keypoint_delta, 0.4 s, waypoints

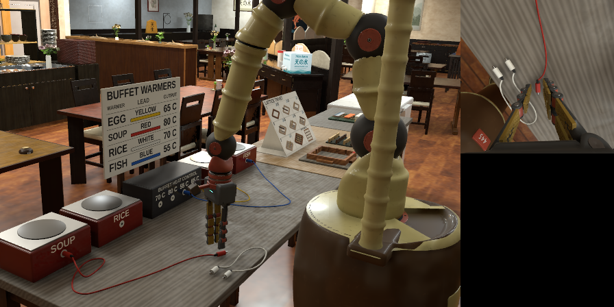R -11 618 1232, 0 100 0, -55 0 84, 27. Base. Camera 674, 1 28 96, 100 -4 0

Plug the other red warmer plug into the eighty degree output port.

R501536504499501500500501500 B500500500
